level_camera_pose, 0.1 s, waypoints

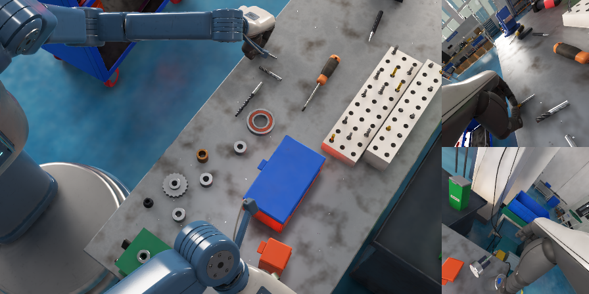R 64 1066 116, 0 100 0, 81 0 -59, 136, tips 21 -15 175, 30 148 177, 6 149 178, -18 150 173, -40 147 146. L 69 1372 908, 0 100 0, -57 0 -82, 0, tips 24 -55 154, 26 -77 156, 9 -62 98, -14 -57 87, -30 -57 79. Camera 1370, -3 92 39, 100 3 0
R516767279500600500581500441136t500500500i500500500m500500500r500500500l500500500 L517843477500600500443500418000t500500500i500500500m500500500r500500500l500500500

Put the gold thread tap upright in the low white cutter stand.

L518837476500600500442500419000t500497499i500502498m500500498r500499498l500500499
